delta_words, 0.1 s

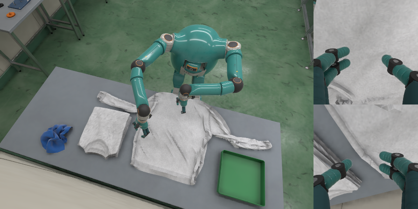R -101 1106 386, -15 97 -19, 76 -1 -65, 46, tips 0 -32 146, 12 31 147, -12 31 147. L 180 1116 572, 1 100 0, 23 0 -97, 54, tips 0 36 145, 12 -35 146, -12 -34 147. Base. Camera 1218, 1 88 47, 100 -1 0

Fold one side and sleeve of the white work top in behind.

R right 1 near 1 tipaway 0 close 1t500500500i500500500m500500500 L right 1 near 1 tipaway 0 open 1t500500500i500500500m500500500 B532497561
